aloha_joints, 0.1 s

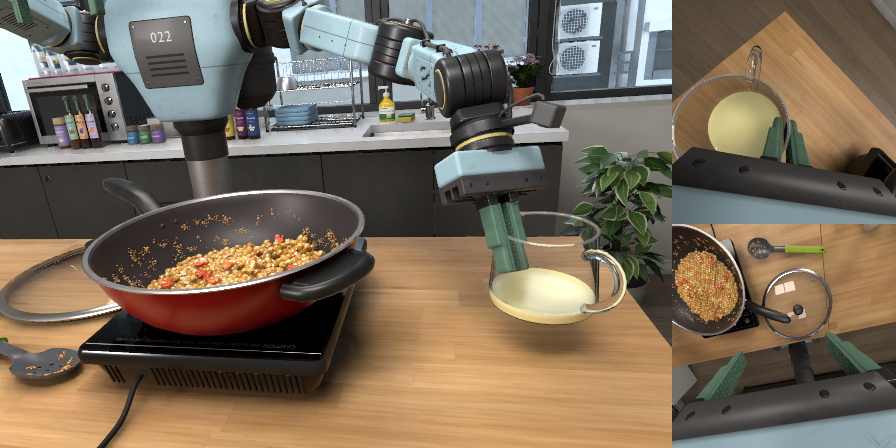R joints 106 3 -71 74 -78 113 -104, 421 27 433, 0 0 -100, 0 -100 0, 110. L joints 60 56 -56 46 67 -55 21, 581 628 119, 46 19 -86, 51 -85 9, 7. Torso joints 421. Camera 1081 549 349, -92 -20 -34, -19 98 -8
[1.053, 0.972, -0.977, 0.810, 1.166, -0.966, 0.365, 0.06, 1.857, 0.060, -1.241, 1.300, -1.370, 1.972, -1.813, 1.00, 0.421]

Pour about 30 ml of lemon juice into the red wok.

[1.058, 0.982, -0.977, 0.834, 1.157, -0.981, 0.380, 0.00, 1.857, 0.061, -1.240, 1.302, -1.369, 1.972, -1.812, 1.00, 0.421]
